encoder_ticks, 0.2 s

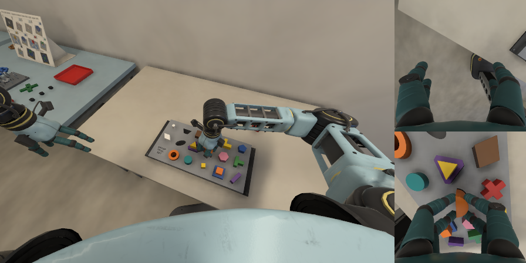R joints 64 38 -80 122 -111 95 -50, 357 -86 60, 0 0 -100, 66 -75 0, 11, tips 19 -13 130, 19 14 130, -19 13 130, -19 -13 130. L joints 87 91 -83 118 -88 94 -63, 378 399 164, 0 0 -100, 0 -100 0, 112, tips 19 66 131, 19 -66 131, -19 -66 131, -19 66 131. Torso joints 730. Base. Camera 123 -8 561, 55 -7 -83, -13 -99 0
2778,2483,1136,3437,787,3126,1473,11,19,-13,130,19,14,130,-19,13,130,-19,-13,130,3040,3086,1106,3393,1048,3116,1332,112,19,66,131,19,-66,131,-19,-66,131,-19,66,131,730,0,0,2048

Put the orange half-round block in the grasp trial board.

2774,2484,1133,3436,782,3122,1472,0,19,-5,127,19,-2,124,-19,-1,124,-19,1,124,3040,3086,1106,3393,1048,3116,1332,112,19,66,131,19,-66,131,-19,-66,131,-19,66,131,730,0,0,2048
